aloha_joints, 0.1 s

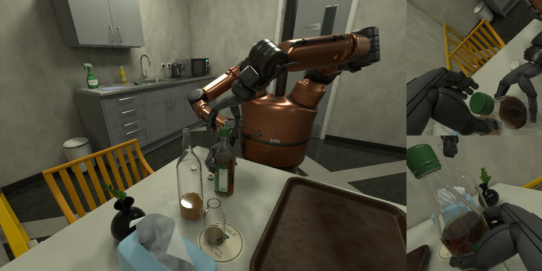R joints 47 100 55 105 -23 -55 -4, 591 -1 111, 60 76 -26, 79 -62 0, 58, tips 13 5 104, 17 74 106, 3 76 105, -10 75 102. L joints 18 69 58 66 -47 58 -48, 590 -2 231, 0 1 -100, -19 98 1, 54, tips 13 -6 104, 18 -72 105, 3 -73 105, -10 -73 102. Torso joints 139. Camera 1037 244 426, -75 -54 -39, -58 82 -3
[0.309, 1.210, 1.020, 1.148, -0.813, 1.013, -0.837, 0.67, 0.013, -0.006, 0.104, 0.018, -0.072, 0.105, 0.003, -0.073, 0.105, -0.010, -0.073, 0.102, 0.813, 1.750, 0.957, 1.833, -0.396, -0.963, -0.066, 0.72, 0.013, 0.005, 0.104, 0.017, 0.074, 0.106, 0.003, 0.076, 0.105, -0.010, 0.075, 0.102, 0.139]

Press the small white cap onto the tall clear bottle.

[0.293, 1.043, 0.836, 1.397, -0.934, 0.680, -0.270, 0.67, 0.013, -0.006, 0.104, 0.018, -0.072, 0.105, 0.003, -0.073, 0.105, -0.010, -0.073, 0.102, 0.815, 1.754, 0.955, 1.828, -0.401, -0.958, -0.061, 0.54, 0.015, 0.038, 0.099, 0.017, 0.055, 0.104, 0.003, 0.065, 0.104, -0.010, 0.070, 0.102, 0.141]
